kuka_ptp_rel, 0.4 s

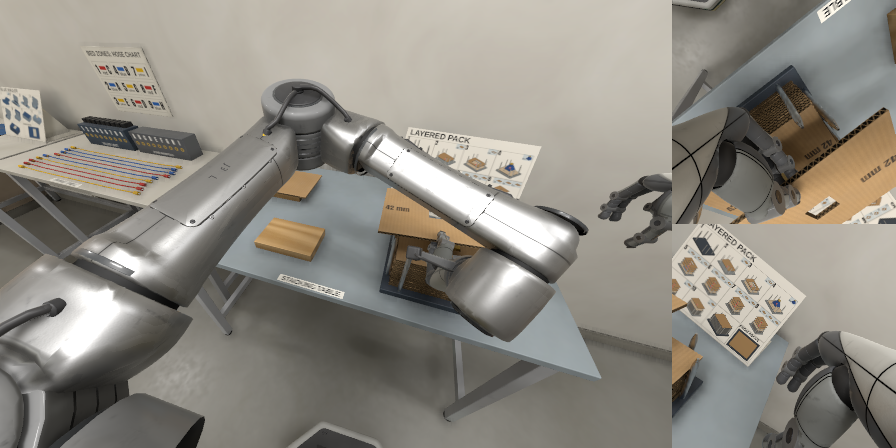R joints 57 102 -50 128 70 -59 59, 581 -435 263, 8 1 -100, 99 -8 8, 56, tips 13 15 134, 26 87 135, 7 87 135, -11 43 71. L joints 104 15 -80 112 -127 99 115, 509 -113 210, 100 -6 -5, 5 0 100, 2, tips 16 -36 134, 25 -54 135, 6 -53 134, -11 -46 61. Torso joints 698. Base. Head 14 41. Camera 136 17 554, 73 19 -66, 25 -97 0

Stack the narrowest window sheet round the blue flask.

R: PTP_REL {A1 0.06, A2 -0.12, A3 0.02, A4 0.10, A5 -0.13, A6 -0.20, A7 0.15}
R: GRIP(56.3)
L: PTP_REL {A1 1.11, A2 -6.25, A3 0.66, A4 -7.09, A5 -0.55, A6 0.05, A7 -0.82}
L: GRIP(0.0)
L: SET_thumb({thumb_x -1.0, thumb_y -0.1, thumb_z 0.0})
L: SET_index({index_x 0.1, index_y -0.5, index_z 1.1})
